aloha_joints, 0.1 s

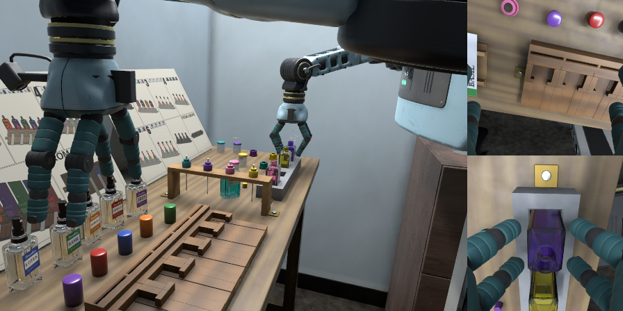R joints 71 101 -88 136 -99 76 46, 302 -361 61, 0 0 -100, -99 17 0, 38, tips 18 -27 131, 19 27 131, -19 27 131, -19 -27 131. L joints 88 49 -81 83 -92 98 -57, 538 283 165, 0 0 -100, 0 -100 0, 112, tips 19 66 131, 19 -66 131, -19 -66 131, -19 66 131. Torso joints 640. Base. Camera 349 613 301, 11 -96 -27, -99 -13 4
[1.543, 0.864, -1.414, 1.451, -1.606, 1.703, -0.987, 1.00, 0.019, 0.066, 0.131, 0.019, -0.066, 0.131, -0.019, -0.066, 0.131, -0.019, 0.066, 0.131, 1.245, 1.770, -1.529, 2.374, -1.726, 1.334, 0.795, 0.34, 0.018, -0.027, 0.131, 0.019, 0.027, 0.131, -0.019, 0.027, 0.131, -0.019, -0.027, 0.131, 0.640, 0.000, 0.000, 0.000]

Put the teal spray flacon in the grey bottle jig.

[1.543, 0.864, -1.414, 1.452, -1.606, 1.703, -0.986, 1.00, 0.019, 0.066, 0.131, 0.019, -0.066, 0.131, -0.019, -0.066, 0.131, -0.019, 0.066, 0.131, 1.291, 1.791, -1.457, 2.395, -1.645, 1.418, 0.784, 0.33, 0.018, -0.026, 0.131, 0.019, 0.027, 0.132, -0.019, 0.027, 0.131, -0.019, -0.026, 0.131, 0.640, 0.000, 0.000, 0.000]
